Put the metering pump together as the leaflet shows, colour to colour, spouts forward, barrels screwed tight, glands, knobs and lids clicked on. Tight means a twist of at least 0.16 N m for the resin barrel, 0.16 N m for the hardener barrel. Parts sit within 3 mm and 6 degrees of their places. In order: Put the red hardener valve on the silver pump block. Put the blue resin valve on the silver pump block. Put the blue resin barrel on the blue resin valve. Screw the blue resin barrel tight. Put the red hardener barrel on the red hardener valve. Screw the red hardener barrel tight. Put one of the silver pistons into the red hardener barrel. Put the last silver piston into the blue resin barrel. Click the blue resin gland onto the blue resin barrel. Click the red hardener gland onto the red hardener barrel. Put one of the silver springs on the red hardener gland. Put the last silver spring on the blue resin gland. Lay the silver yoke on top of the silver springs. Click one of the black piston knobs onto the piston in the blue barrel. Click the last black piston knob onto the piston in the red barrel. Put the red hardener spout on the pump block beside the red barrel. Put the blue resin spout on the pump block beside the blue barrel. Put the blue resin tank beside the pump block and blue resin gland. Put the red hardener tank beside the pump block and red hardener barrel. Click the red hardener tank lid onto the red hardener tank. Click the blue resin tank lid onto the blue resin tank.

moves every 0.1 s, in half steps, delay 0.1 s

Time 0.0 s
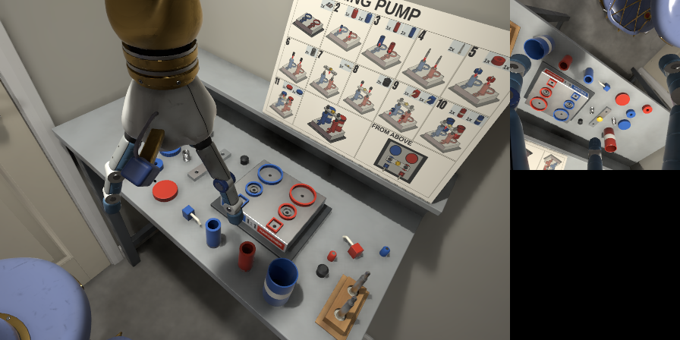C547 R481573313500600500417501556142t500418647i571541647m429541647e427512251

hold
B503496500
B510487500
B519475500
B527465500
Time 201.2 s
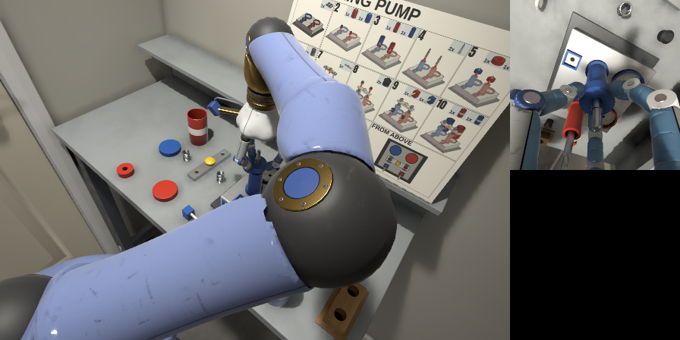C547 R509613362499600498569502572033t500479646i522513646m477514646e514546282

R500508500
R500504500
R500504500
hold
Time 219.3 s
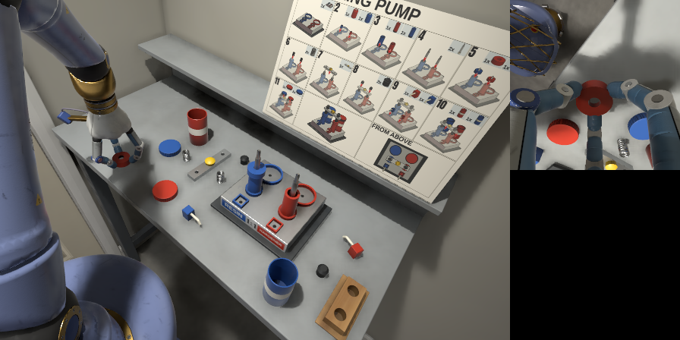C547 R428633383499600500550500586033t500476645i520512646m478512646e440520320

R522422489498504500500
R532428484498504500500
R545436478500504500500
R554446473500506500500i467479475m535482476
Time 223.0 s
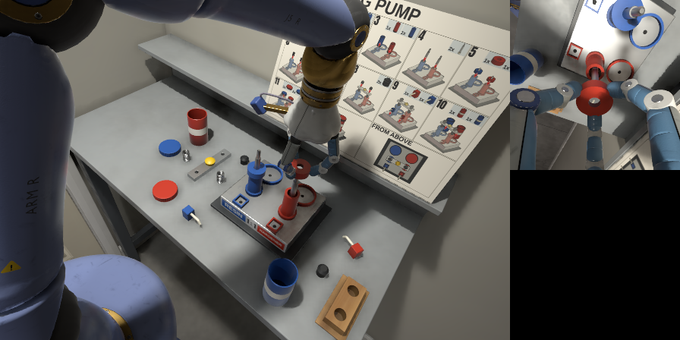C547 R528599347500600500569501572033t500476645i520512646m478513646e465514300

R500506500
R500508500
R500510500
R500510500
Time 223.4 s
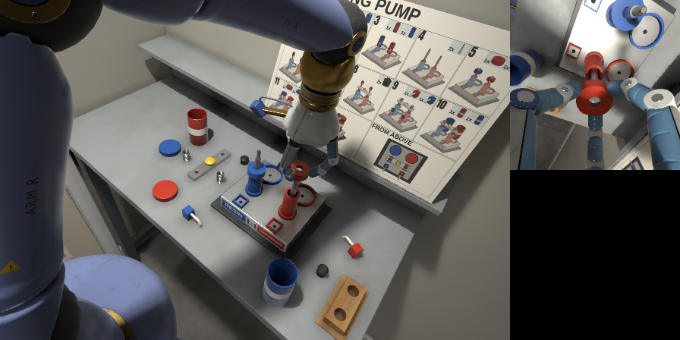C547 R528600347500600500569500572033t500475645i521511646m479513645e465514300

R500512500i465481475m534480477
R500512500
R500510500
R500510502
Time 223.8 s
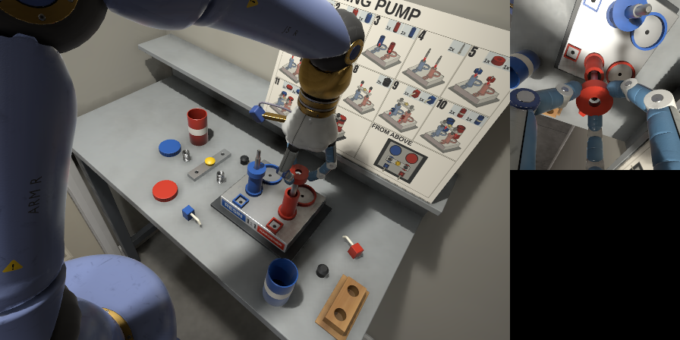C547 R528603347500600501569500572033t500475645i520512646m478512646e466514301

R500512502
R500512500
R500512500
R500510500
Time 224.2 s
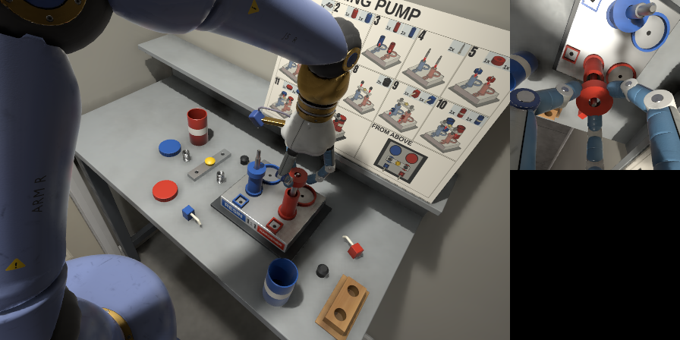C547 R528606347500600501569500572033t500475645i520512646m478512646e466514301

R500510500
R500510500
R500508500
R500504498
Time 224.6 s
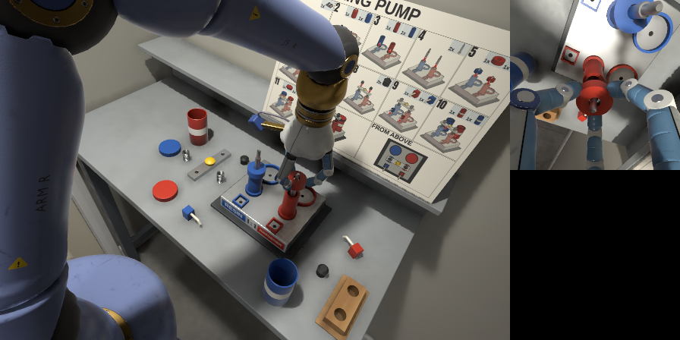C547 R528608347500600501569500572033t500475645i520512646m478512646e467515302

R500502498
R500504500
hold
R500500500
hold
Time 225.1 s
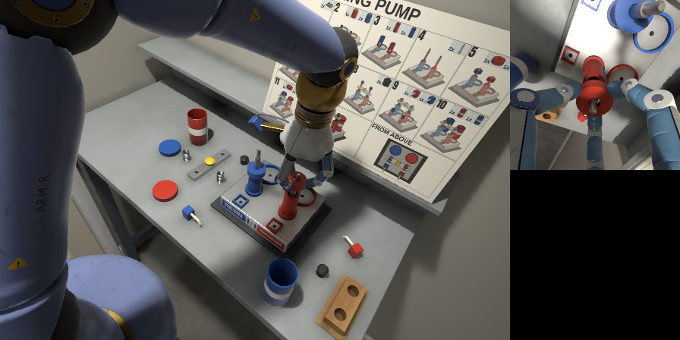C547 R528608347500600501569499572033t500476645i520512646m478512646e467515302

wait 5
R500500500
hold
R500498500
R500498498
hold
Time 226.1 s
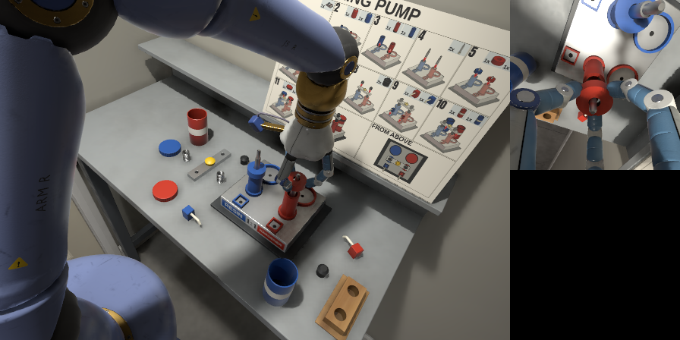C547 R528608347500600500569500572033t500476645i520512646m478512646e467515302

hold
R500500500
R500502500
hold
R500502500
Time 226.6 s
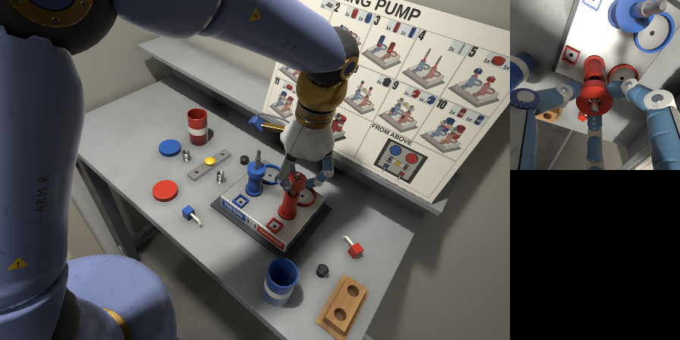C547 R528608347500600501569499572033t500476645i520512646m478512646e467515302

R500502500
R500504500
R500504500
R500504500
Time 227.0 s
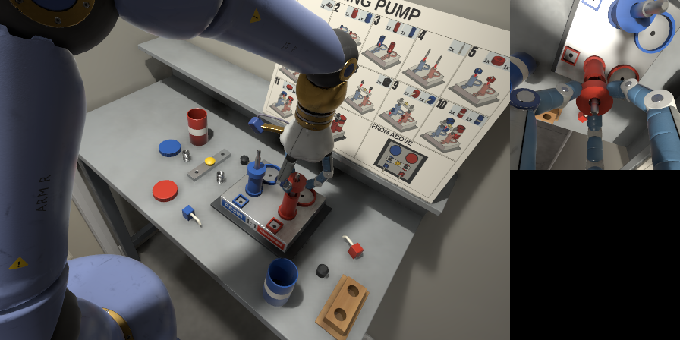C547 R528609347500600501569500572033t500476645i520512646m478512646e467515302

R500504500
R500506500
R500508500
R500508500
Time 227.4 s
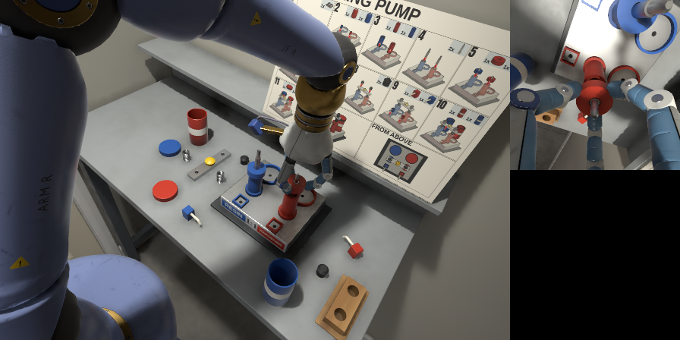C547 R528610347500600501569500572033t500476645i520512646m478512646e467515303

R500510500
R500510500m535481476
R500510500
R500512500
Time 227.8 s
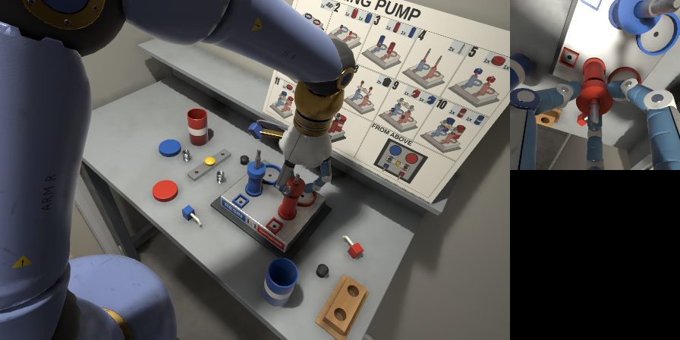C547 R528612347500600501569500572033t500476645i520512646m478512646e468516303

R498510500
R498508500
R500506500
R500504500
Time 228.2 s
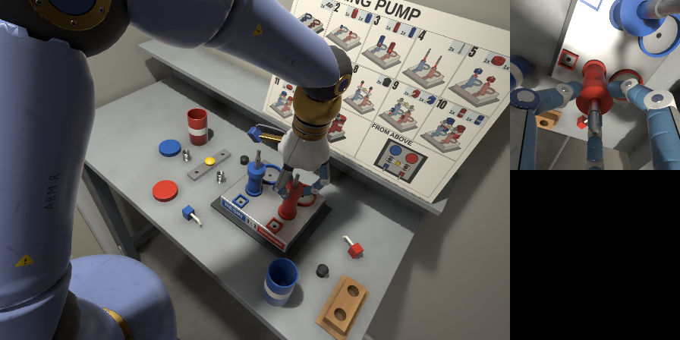C547 R528614347500600501569500572033t500476645i520512646m478512646e468516304

R500504500
hold
R500504500
hold
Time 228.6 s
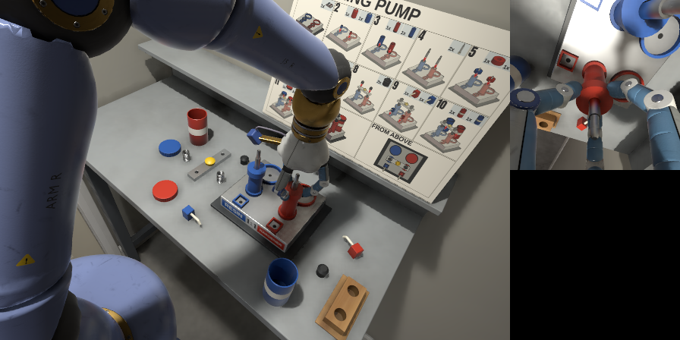C547 R528615347500600500569500572033t500476645i520512646m478512646e468516304

R500502500
R500502500
R502504500
R502504500
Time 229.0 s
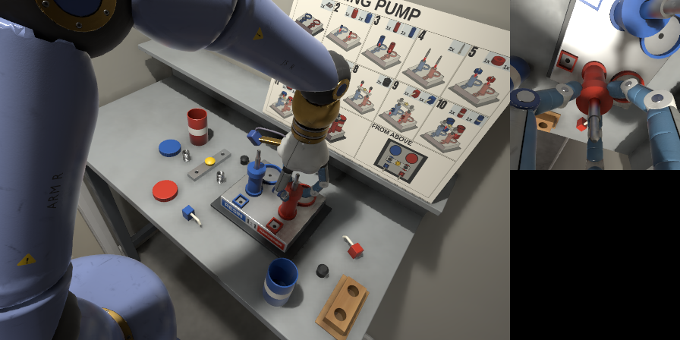C547 R528616347500600501569499572033t500476645i520512646m478512646e469516304

hold
R500502498
R500504498
R500504500
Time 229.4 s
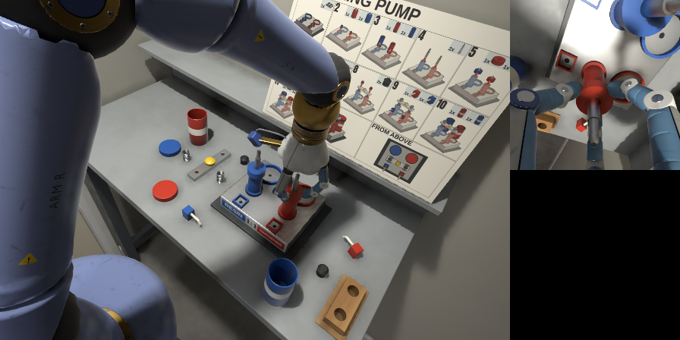C547 R528617347500600501569500572033t500475645i520512646m478512646e469516305

R500504500
hold
R500504500
R500506500
hold
